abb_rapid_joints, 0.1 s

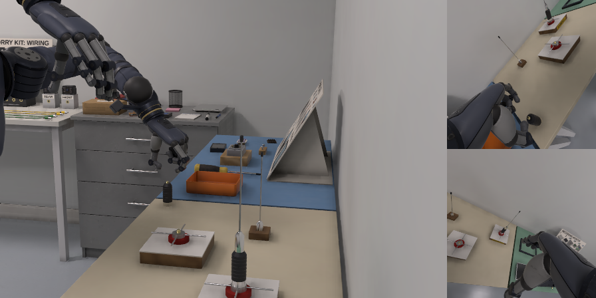R joints 112 28 -77 104 -101 99 -106, 508 -61 349, 0 0 -100, 100 0 0, 96, tips 15 -12 123, 21 106 124, 4 106 125, -13 107 122, -28 104 102. L joints 61 101 -75 135 59 -46 42, 393 370 89, 1 0 -100, -100 9 -1, 27, tips 16 -18 107, 17 -76 108, 6 -44 74, -10 -40 66, -22 -39 59. Torso joints 679. Camera 1081 -709 450, -43 87 -23, 89 45 1
T_ROB_R: MoveAbsJ [112.1,28.4,-77.2,104.3,-101.3,98.6,-106.3], vmax, fine, tool0;
T_ROB_R: g_MoveTo 96.0;
T_ROB_R: Set_thumb [15.0,-11.9,123.1];
T_ROB_R: Set_index [21.1,105.6,124.2];
T_ROB_R: Set_middle [3.9,106.2,125.3];
T_ROB_R: Set_ring [-12.5,106.7,121.6];
T_ROB_R: Set_little [-28.2,104.3,102.2];
T_ROB_L: MoveAbsJ [60.7,101.5,-74.6,135.2,59.5,-45.8,42.4], vmax, fine, tool0;
T_ROB_L: g_MoveTo 26.7;
T_ROB_L: Set_thumb [16.5,-18.1,106.6];
T_ROB_L: Set_index [16.6,-75.6,108.0];
T_ROB_L: Set_middle [6.3,-44.0,73.8];
T_ROB_L: Set_ring [-9.8,-40.3,65.9];
T_ROB_L: Set_little [-21.5,-38.9,59.4];
Set_torso [679.1];

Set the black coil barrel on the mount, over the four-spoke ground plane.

T_ROB_R: MoveAbsJ [112.2,28.4,-77.2,104.3,-101.3,98.6,-106.3], vmax, fine, tool0;
T_ROB_L: MoveAbsJ [60.6,102.8,-74.7,135.5,60.3,-45.3,41.7], vmax, fine, tool0;
T_ROB_L: g_MoveTo 26.9;
T_ROB_L: Set_thumb [16.1,-17.5,106.9];
T_ROB_L: Set_index [16.6,-75.0,107.9];
T_ROB_L: Set_middle [6.3,-43.9,73.5];
T_ROB_L: Set_ring [-9.9,-40.3,65.3];
T_ROB_L: Set_little [-21.3,-38.9,59.5];
